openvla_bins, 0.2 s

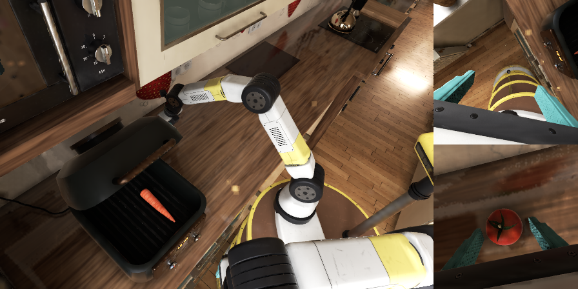R -251 -84 1259, -38 40 83, 61 -56 56, 84. L 18 316 516, -14 61 78, -10 -79 60, 110. Camera 1005, 14 -61 -78

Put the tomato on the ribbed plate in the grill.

124 133 139 128 128 128 194 128 128 128 128 128 128 255
